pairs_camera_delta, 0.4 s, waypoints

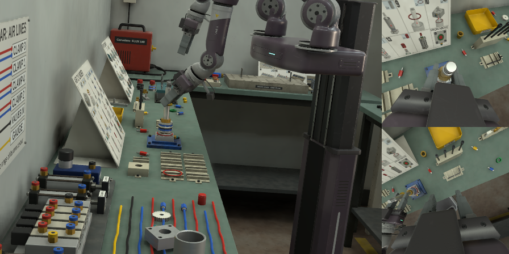R -28 -289 2261, -34 90 26, 19 -21 96, 50. L -81 -90 2077, -68 60 43, 41 -17 90, 34. Base. Camera 543, 9 -97 -22

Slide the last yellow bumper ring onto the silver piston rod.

R: position x=+0 y=+0 z=+0 | L: position x=-3 y=+44 z=+10 rotation rx=+0.0 ry=+0.0 rz=+0.2 grip=-34 | base forward=+0 left=+0 turn_left=+0.0
